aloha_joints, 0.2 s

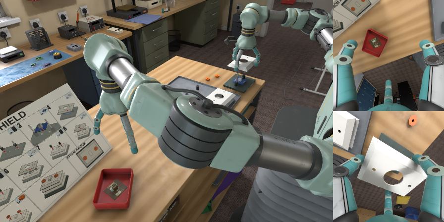R joints 113 66 -103 99 -121 119 -92, 457 -419 130, 0 0 -100, -12 -99 0, 116, tips 0 -66 147, 58 33 147, -58 32 147. L joints 121 37 -115 65 -105 118 -106, 579 328 221, 0 0 -100, 0 -100 0, 142, tips 0 82 147, 71 -41 147, -71 -41 147. Torso joints 306. Base. Camera 208 636 655, 45 -64 -62, -84 -54 -5
[2.115, 0.644, -2.009, 1.133, -1.840, 2.056, -1.848, 1.00, 0.000, 0.082, 0.147, 0.071, -0.041, 0.147, -0.071, -0.041, 0.147, 1.964, 1.156, -1.789, 1.720, -2.104, 2.082, -1.600, 0.82, 0.000, -0.066, 0.147, 0.058, 0.033, 0.147, -0.058, 0.032, 0.147, 0.306, 0.000, 0.000, 0.000]

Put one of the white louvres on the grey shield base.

[2.115, 0.644, -2.009, 1.133, -1.840, 2.056, -1.848, 1.00, 0.000, 0.082, 0.147, 0.071, -0.041, 0.147, -0.071, -0.041, 0.147, 1.927, 1.169, -1.780, 1.732, -2.095, 2.041, -1.578, 0.71, 0.000, -0.063, 0.148, 0.050, 0.030, 0.148, -0.050, 0.030, 0.148, 0.306, 0.000, 0.000, 0.000]
